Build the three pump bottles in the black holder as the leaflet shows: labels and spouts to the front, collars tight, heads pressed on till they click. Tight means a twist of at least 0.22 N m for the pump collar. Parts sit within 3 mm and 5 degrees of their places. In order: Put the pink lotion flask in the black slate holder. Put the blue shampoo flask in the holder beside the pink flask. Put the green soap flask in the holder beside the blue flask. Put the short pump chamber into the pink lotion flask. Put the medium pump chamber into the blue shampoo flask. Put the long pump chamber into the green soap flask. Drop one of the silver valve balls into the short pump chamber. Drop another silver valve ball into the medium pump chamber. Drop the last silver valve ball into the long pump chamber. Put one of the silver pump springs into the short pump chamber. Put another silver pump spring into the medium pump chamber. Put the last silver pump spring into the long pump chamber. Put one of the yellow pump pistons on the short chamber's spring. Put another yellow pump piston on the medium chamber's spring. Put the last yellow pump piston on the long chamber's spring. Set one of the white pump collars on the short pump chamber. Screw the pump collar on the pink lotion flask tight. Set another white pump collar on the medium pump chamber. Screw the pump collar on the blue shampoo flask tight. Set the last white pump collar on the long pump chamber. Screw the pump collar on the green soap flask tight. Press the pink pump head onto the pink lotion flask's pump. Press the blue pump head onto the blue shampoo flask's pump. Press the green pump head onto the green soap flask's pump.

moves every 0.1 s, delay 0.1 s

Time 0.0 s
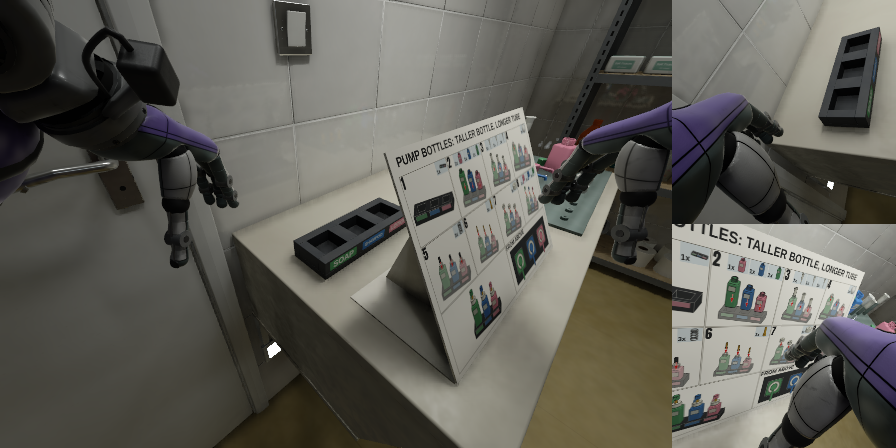C533 R570541313500600500508500600096t515488623i521606624m504606625r487607622e614542255 L463543315500600500492500400096t515512623i521394624m504394625r487393622e400539282 E505533

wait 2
Li501500500r500511501
Li502500500m501500500r500542494
Li502500500m502500500r502563467
Lr503550448
Lr502522457
Lr501502478
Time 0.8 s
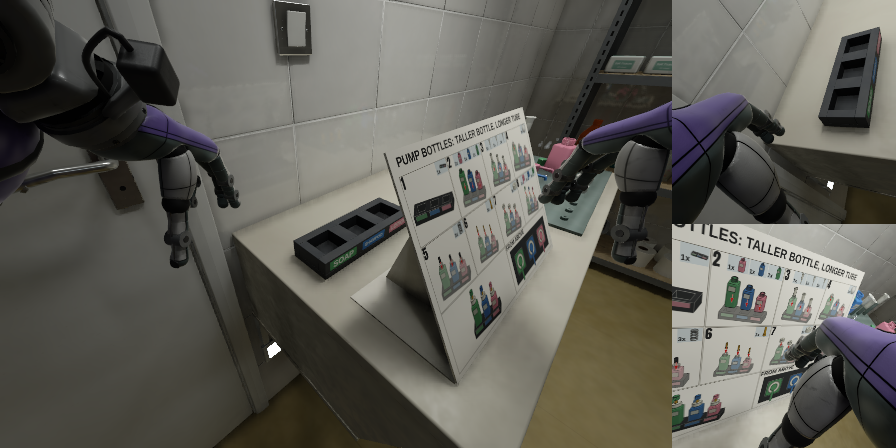C533 R570541313500600500508500600096t515488623i521606624m504606625r487607622e614542255 L463543315500600500492500400096t515512623i523394624m506394625r489458590e400539282 E505533

Lr500499492
hold
R500498500 L500498500
R500494500e501492498 L500494500e500495499
R500489499e501485496 L500489499e500489498
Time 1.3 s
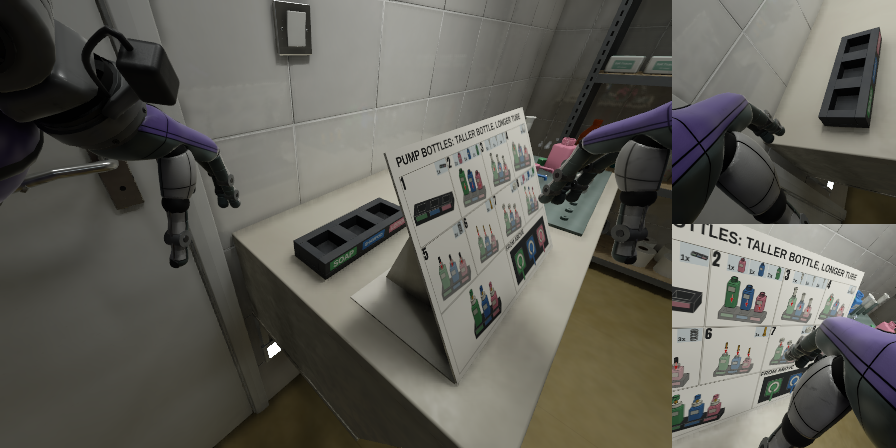C533 R570540313500600500508500600096t515488623i521606624m504606625r487607622e614542256 L463543315500600500492500400096t515512623i523394624m506394625r490460566e401539282 E505533

R500483499e501481495 L500484499e500485497
R500479500e500478496 L500480500e501481497
R500476500e500475497 L500476500e502478498
R500474500501500500500e499475499 L500474500501500500500e503479500
R500479500e499481499 L500479500e502483499
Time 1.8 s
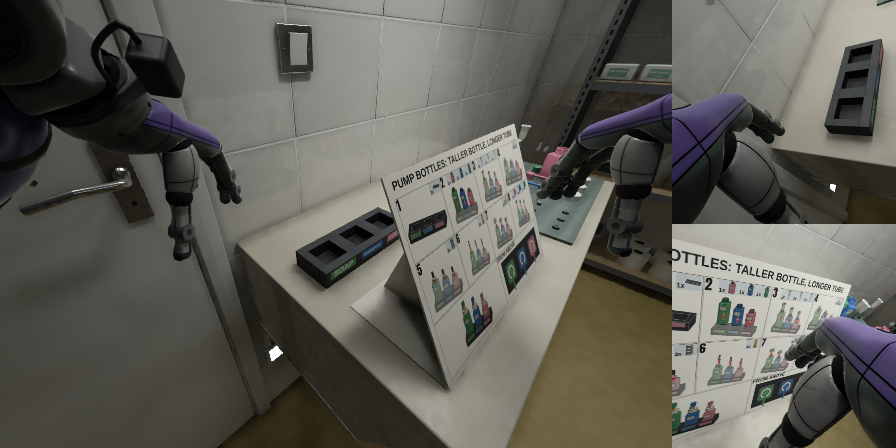C533 R571539315500600500508500600096t515488623i521606624m504606625r487607622e614540256 L463542317500600500492500400096t515512623i523394624m506394625r490460566e401539283 E505533

R500482500e499482498 L500481500e501483498
R500481500e499480497 L500481500e501482498
R500478500e499477498 L500478500e502479498
R500478500e499476498 L500478500e501479498
R500480500e500478498 L500480500e501481498
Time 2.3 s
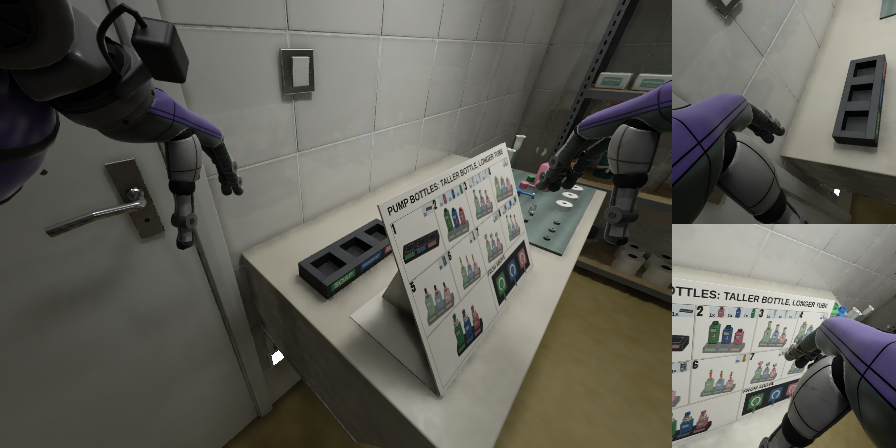C533 R571538318500600501508499600096t515488623i521606624m504606625r487607622e614538257 L463540319500600501492501400096t515512623i523394624m506394625r490460566e403539285 E505533

R500481500e499480498 L500481500e501482498
R500480500e499479498 L500480500e501481498
R500478500e499478498 L500478500e502480498
R500479499e500478497 L500479500e501481498
R500481500e500479497 L500481500e501482498
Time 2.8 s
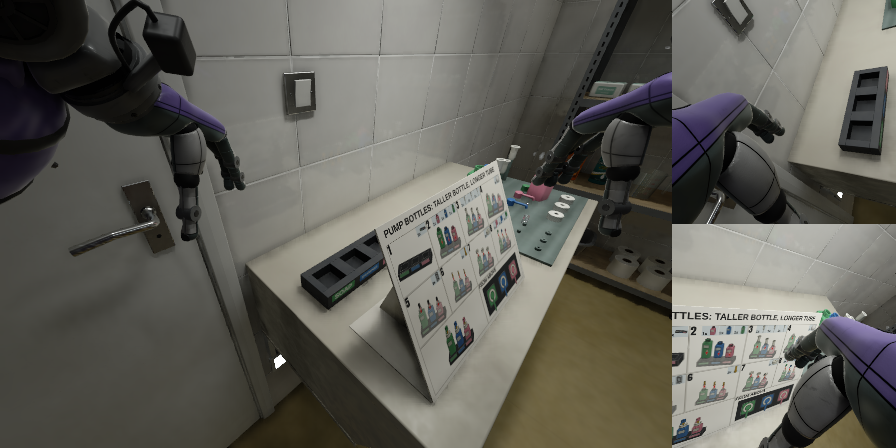C533 R571537320500600501508499600096t515488623i521606624m504606625r487607622e614537259 L463540321500600501492501400096t515512623i523394624m506394625r490460566e404539286 E505533

R500483500e500481497 L500484500e501484498
R500483500e499482497 L500484500e501485497
R500480500e499479496 L500480500e502482497
R500478500e499476495 L500477500e502479496
R500479500e499475495 L500478500e502479496
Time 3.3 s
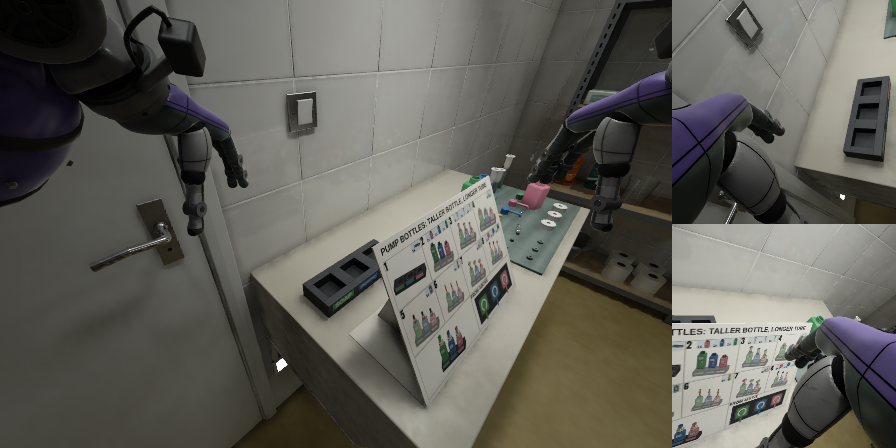C533 R571538323500600501508499600096t515488623i521606624m504606625r487607622e614537260 L464540324500600501492501400096t515512623i523394624m506394625r490460566e405540288 E505533

R500482500e499477494 L500482500e501482495
R500487501e500480492 L500487500e500485493
R500492501e500484493 L500492501e500490494
R500498501499500500500e500492496 L500498501499500500500e502498498
R500502500 L500502500
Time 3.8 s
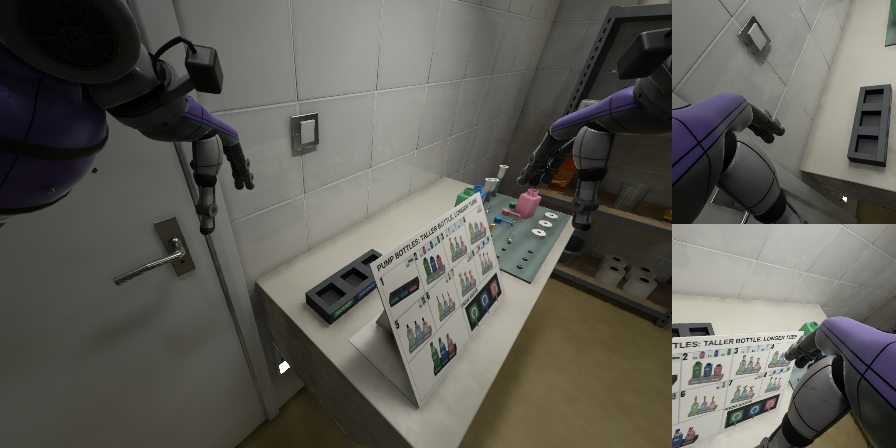C533 R572541328500600501508499600096t515488623i521606624m504606625r487607622e614538261 L464544329500600501492501400096t515512623i523394624m506394625r490460566e406543290 E505533

R500500500
L500498500
hold
hold
Le494491496
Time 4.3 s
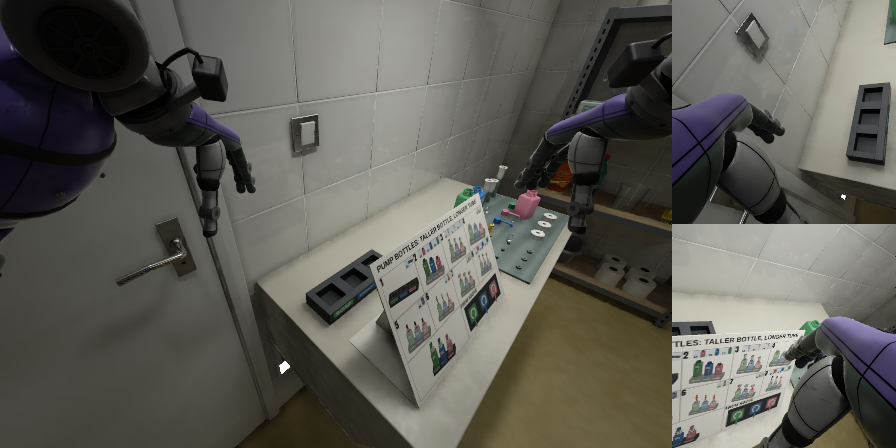C533 R572543328500600500508500600096t515488623i521606624m504606625r487607622e614538261 L464545330500600500492500400096t515512623i523394624m506394625r490460566e406544290 E505533

Le486480491
Le484476489
Le485476488
Le488475488
Le489476488
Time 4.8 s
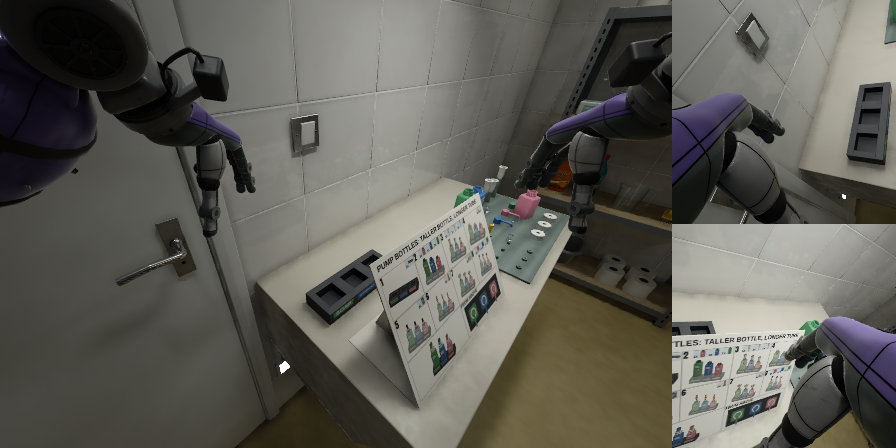C533 R572542328500600500508500600096t515488623i521606624m504606625r487607622e614538261 L464545330500600500492500400096t515512623i523394624m506394625r490460566e400535286 E505533

Le492478489
Le491479488
Le493483490
hold
hold
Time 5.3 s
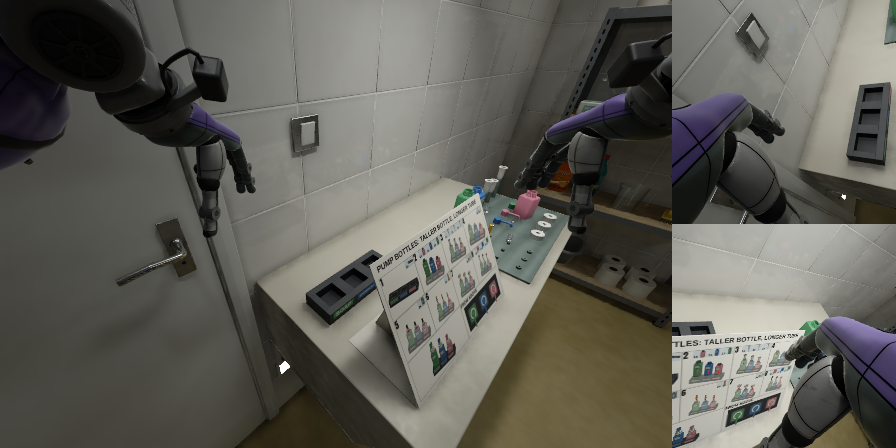C533 R572543328500600500508500600096t515488623i521606624m504606625r487607622e614538261 L464545330500600500492500400096t515512623i523394624m506394625r490460566e396523280 E505533

hold
R512499495
R524499489
R532500484
R537500482
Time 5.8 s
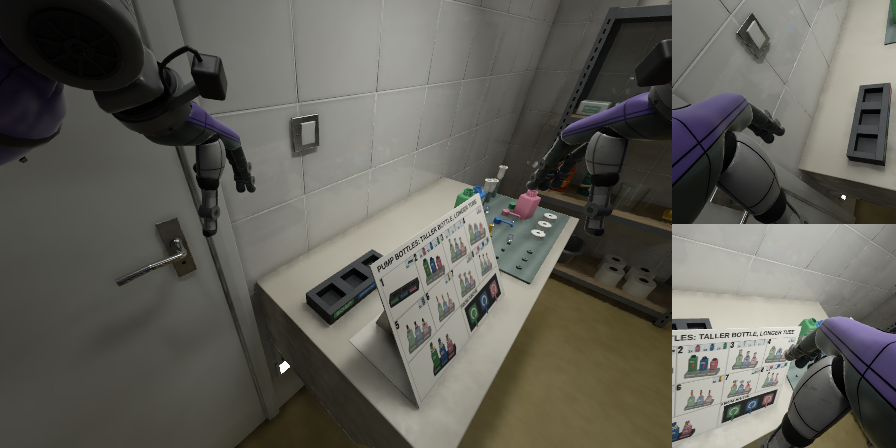C533 R577542326500600500508500600096t515488623i521606624m504606625r487607622e617538257 L464545330500600500492500400096t515512623i523394624m506394625r490460566e396523280 E505533

R539500481
R539500481
R538499482
R536499483
R530500485
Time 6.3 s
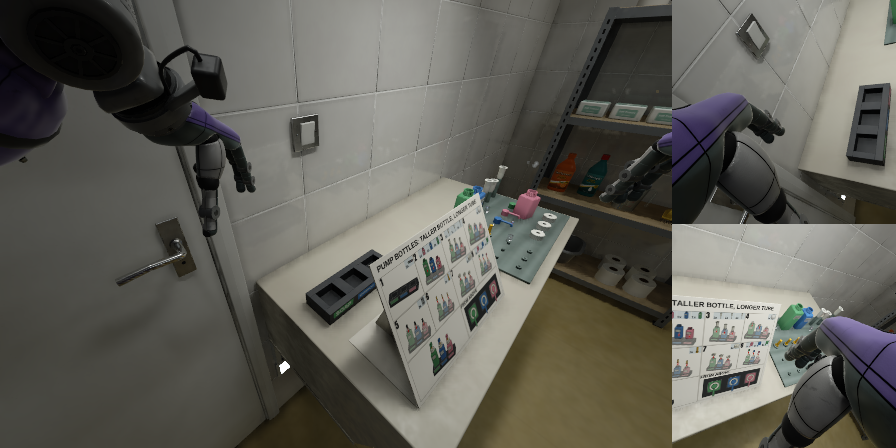C533 R597542316500600500508500600096t515488623i521606624m504606625r487607622e624537237 L464545330500600500492500400096t515512623i523394624m506394625r490460566e396523280 E505533

R523500489
R513500494
hold
hold
hold
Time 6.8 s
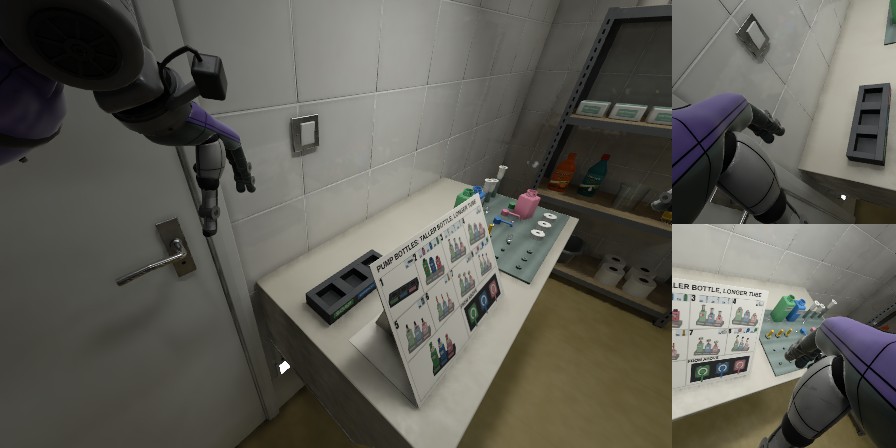C533 R608542311500600500508500600096t515488623i521606624m504606625r487607622e626535227 L464545330500600500492500400096t515512623i523394624m506394625r490460566e396523280 E505533

hold
B500497500
B499493500
B498488500
B497484500
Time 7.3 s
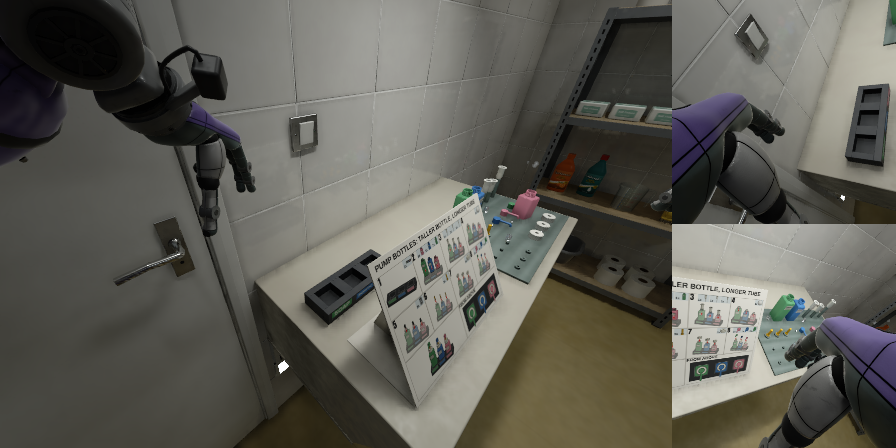C533 R607542311500600500508500600096t515488623i521606624m504606625r487607622e626535227 L464545330500600500492500400096t515512623i523394624m506394625r490460566e395523280 E505533

B496479500
B495475500
B495471501
B495468501
B495467500
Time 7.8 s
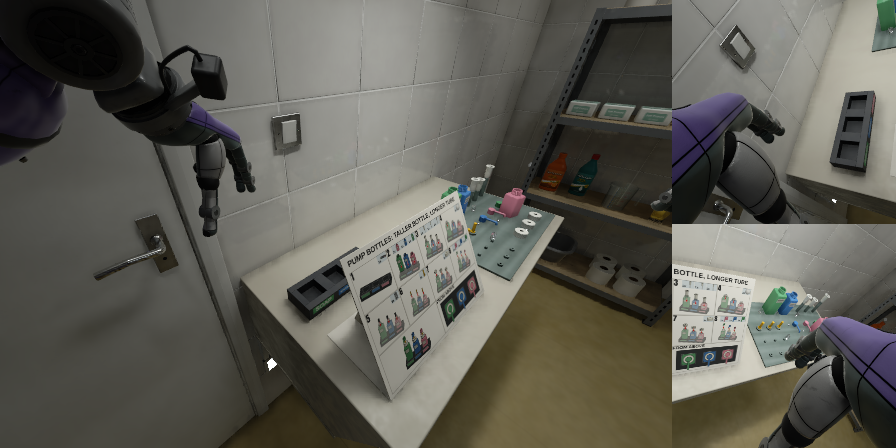C533 R607542311500600500508500600096t515488623i521606624m504606625r487607622e624535228 L464544330500600500492500400096t515512623i523394624m506394625r490460566e394523280 E505533

B494465500
B494464500
B493463500
B494464500
B494465501
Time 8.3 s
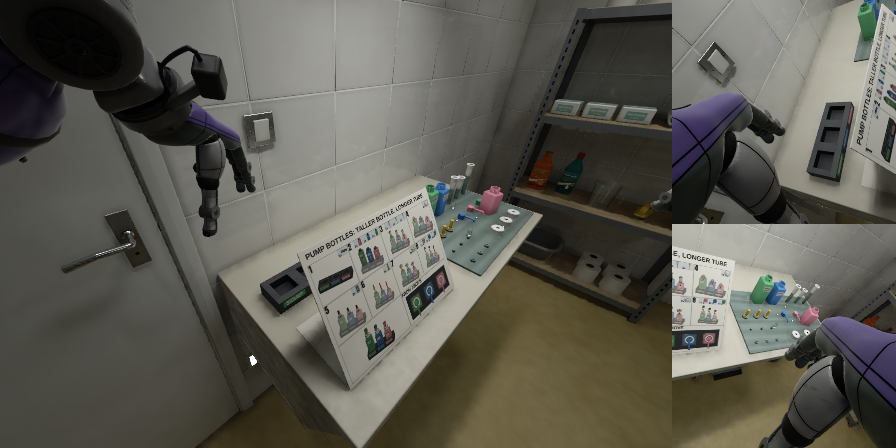C533 R607542311500600500508500600096t515488623i521606624m504606625r487607622e624535228 L464544330500600500492500400096t515512623i523394624m506394625r490460566e393523280 E505533

B494466501
B495469500
B495471500
B495475500
B496479500
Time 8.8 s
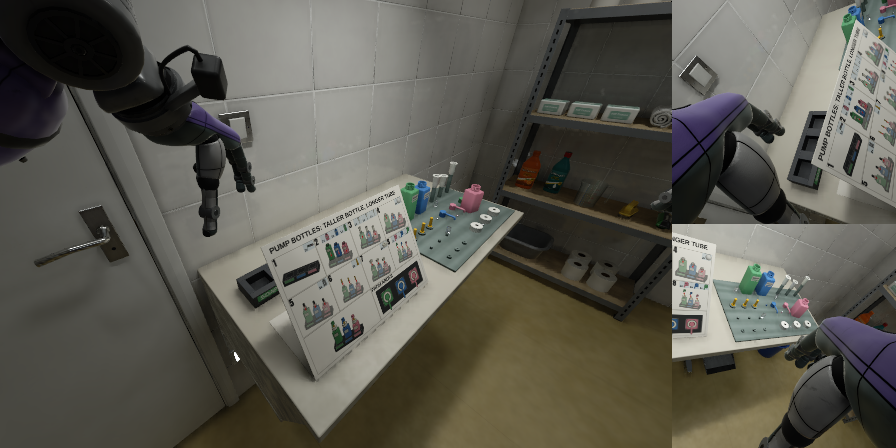C533 R607542311500600500508500600096t515488623i521606624m504606625r487607622e624535228 L464544330500600500492500400096t515512623i523394624m506394625r490460566e394523280 E505533

B497483500
B498487500
B499492500
hold
B501499500
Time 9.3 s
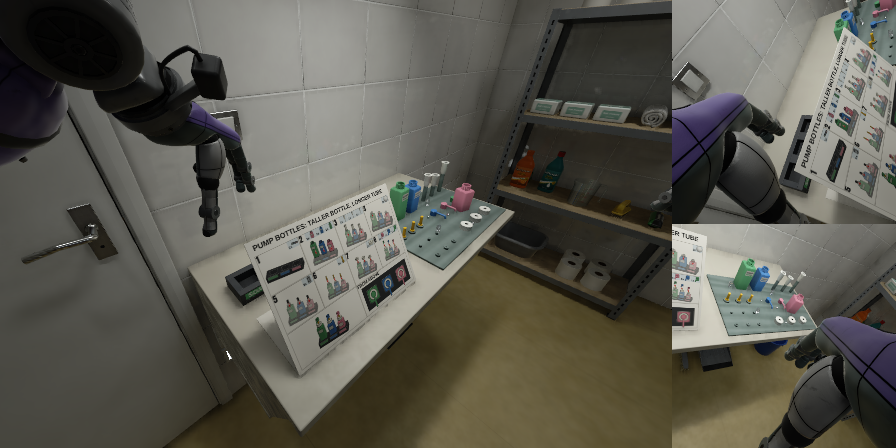C533 R607542311500600500508500600096t515488623i521606624m504606625r487607622e625535228 L464544330500600500492500400096t515512623i523394624m506394625r490460566e395523280 E505533

B503497501
B505495501
B507492501
B509489501
B511488501
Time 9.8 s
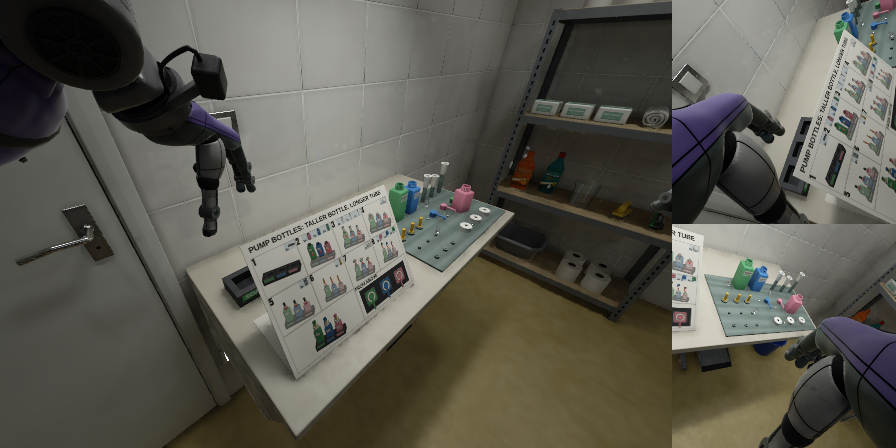C533 R607542311500600500508500600096t515488623i521606624m504606625r487607622e625535227 L464544330500600500492500400096t515512623i523394624m506394625r490460566e395523279 E505533

B513486502
B515484502
B517481502
B519480502
B521478503
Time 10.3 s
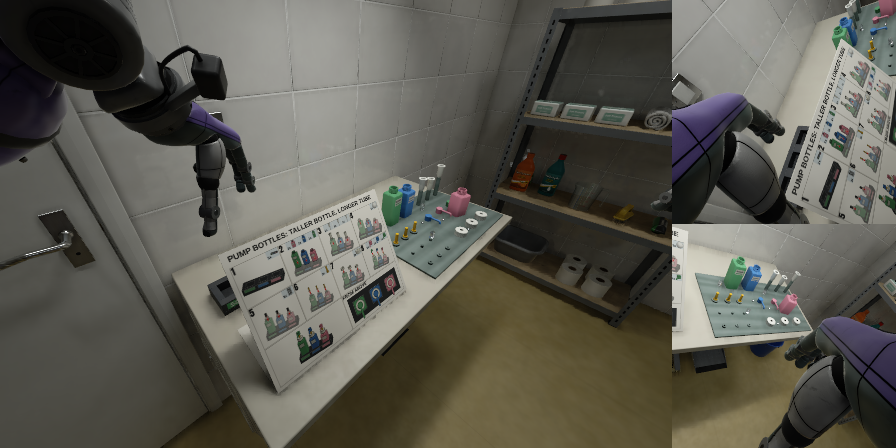C533 R607542311500600500508500600096t515488623i521606624m504606625r487607622e625535226 L464544330500600500492500400096t515512623i523394624m506394625r490460566e395523279 E505533

B522476503
B524474503
B526472503
B527471504
B528470504
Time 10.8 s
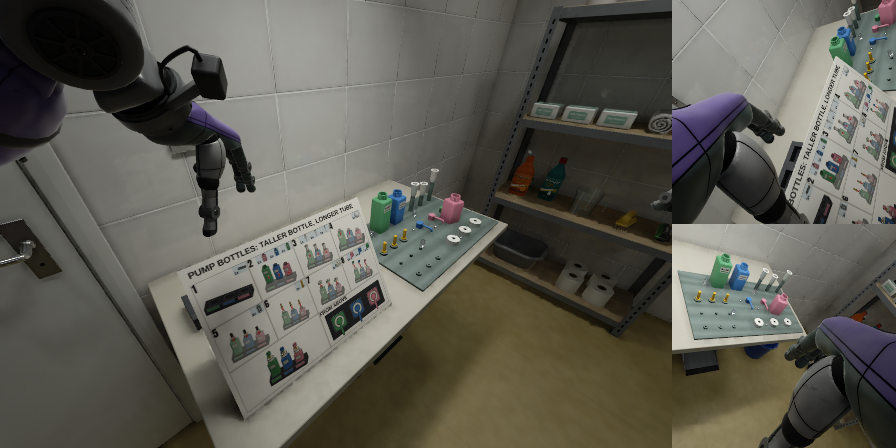C533 R607542311500600500508500600096t515488623i521606624m504606625r487607622e624535226 L464544330500600500492500400096t515512623i523394624m506394625r490460566e394523279 E505533

B530468504
B530467503
B532465504
B534464504
B534463504
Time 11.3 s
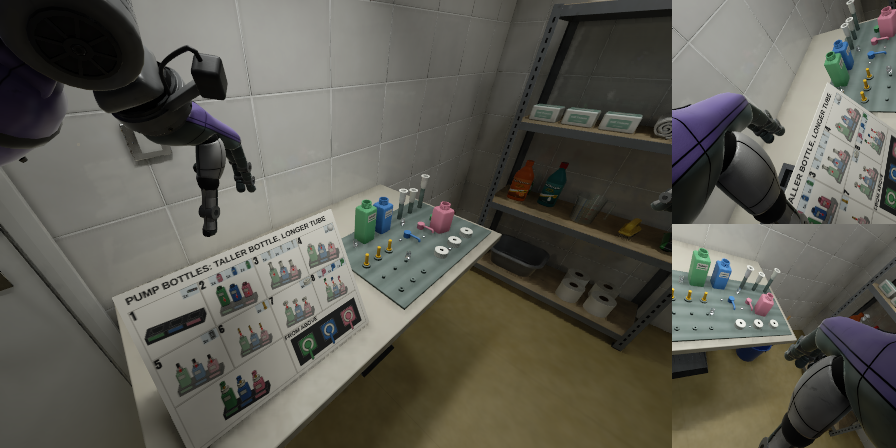C533 R607542311500600500508500600096t515488623i521606624m504606625r487607622e624535226 L464544330500600500492500400096t515512623i523394624m506394625r490460566e394523279 E505533

B535462505
B535462505
B536461505
B537460504
B537461504
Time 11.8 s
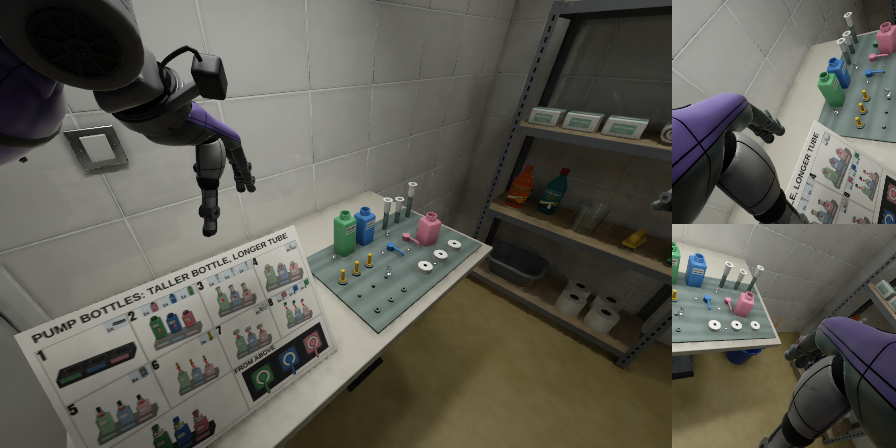C533 R607542311500600500508500600096t515488623i521606624m504606625r487607622e626535228 L464544330500600500492500400096t515512623i523394624m506394625r490460566e396523280 E505533

B537461505
B537461505
B537460505
B536461505
B536461505
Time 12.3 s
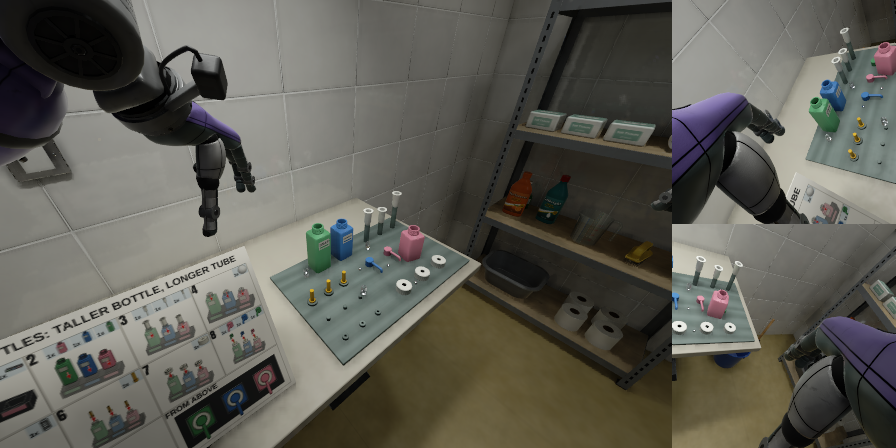C533 R607542311500600500508500600096t515488623i521606624m504606625r487607622e623535225 L464544330500600500492500400096t515512623i523394624m506394625r490460566e393523278 E505533

B537460504
B536461504
B536462505
B535462505
B533464504
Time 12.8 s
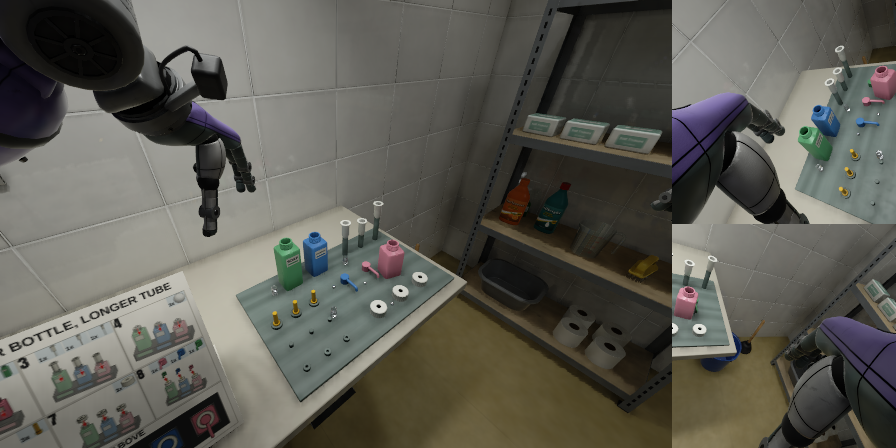C533 R607542311500600500508500600096t515488623i521606624m504606625r487607622e626535228 L464544330500600500492500400096t515512623i523394624m506394625r490460566e396523280 E505533

B533465504
B532466504
B531466504
B530468504
B528470504
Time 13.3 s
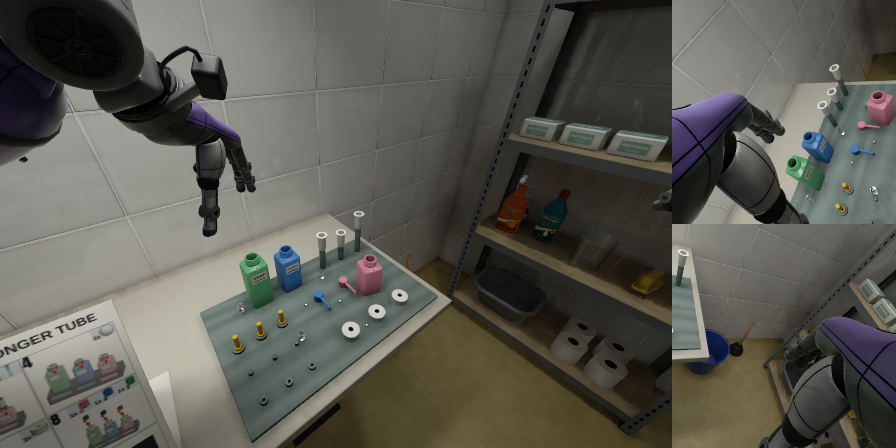C533 R607542311500600500508500600096t515488623i521606624m504606625r487607622e624535226 L464545330500600500492500400096t515512623i523394624m506394625r490460566e394523278 E505533

B527471503
B525473503
B524474503
B523475503
B521478503
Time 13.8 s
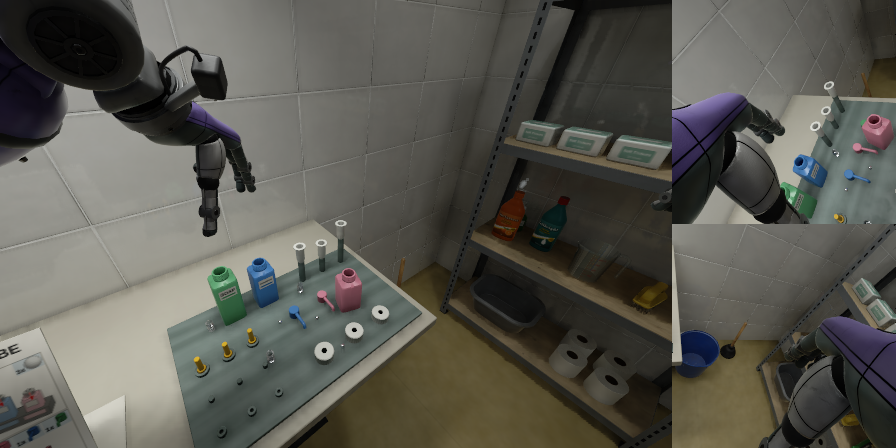C533 R607542311500600500508500600096t515488623i521606624m504606625r487607622e624535226 L464544330500600500492500400096t515512623i523394624m506394625r490460566e394523279 E505533

B518480502
B517481502
B515484502
B514486502
B512488501
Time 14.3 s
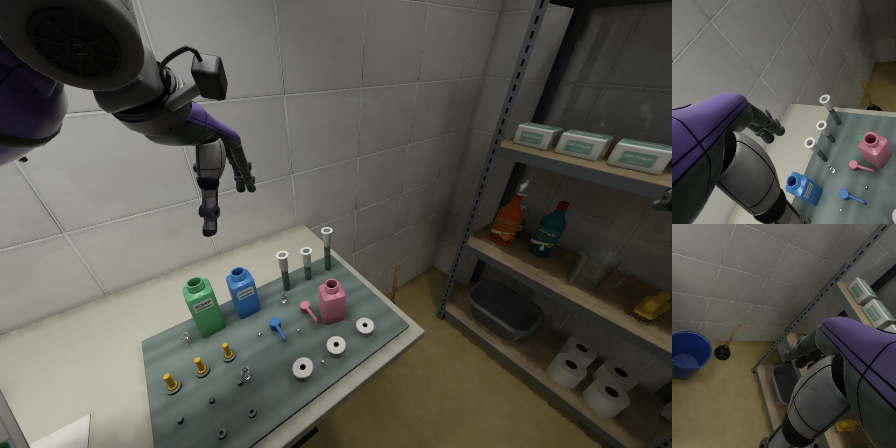C533 R607542311500600500508500600096t515488623i521606624m504606625r487607622e625535227 L464544330500600500492500400096t515512623i523394624m506394625r490460566e394523279 E505533

B509490501
B507492501
B505494501
B503497500
hold
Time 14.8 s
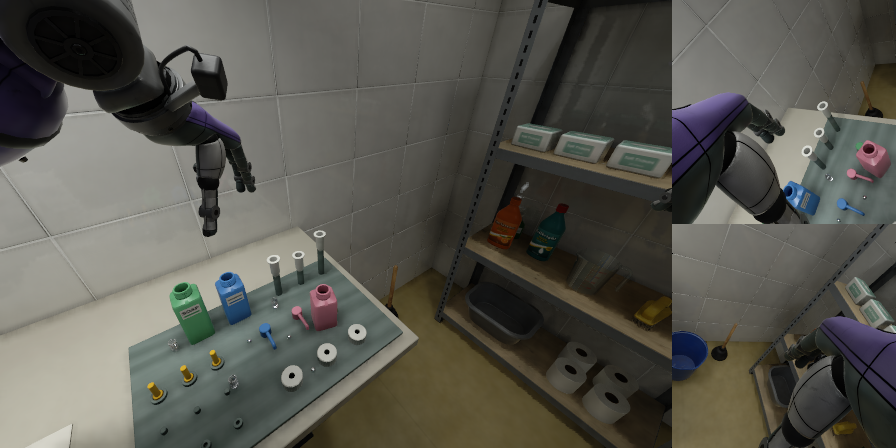C533 R607542311500600500508500600096t515488623i521606624m504606625r487607622e625535227 L464544330500600500492500400096t515512623i523394624m506394625r490460566e395523280 E505533

hold
hold
hold
hold
hold
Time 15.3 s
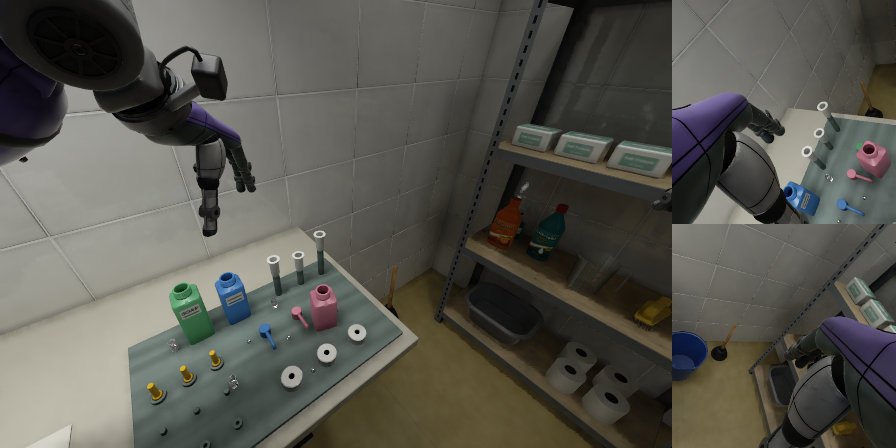C533 R607542311500600500508500600096t515488623i521606624m504606625r487607622e626535228 L464544330500600500492500400096t515512623i523394624m506394625r490460566e396523280 E505533

hold
E503501
E521508
E551520
E583532
E602539
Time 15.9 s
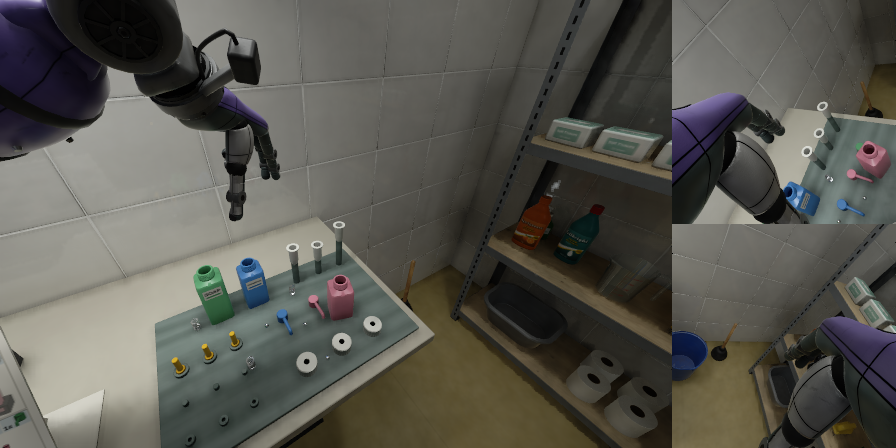C535 R614542302500600500516500599096t515488623i521606624m504606625r487607622e625534218 L472544332500600500484500401096t515512623i523394624m506394625r490460566e400522288 E509535

E600538
E578530
hold
hold
hold
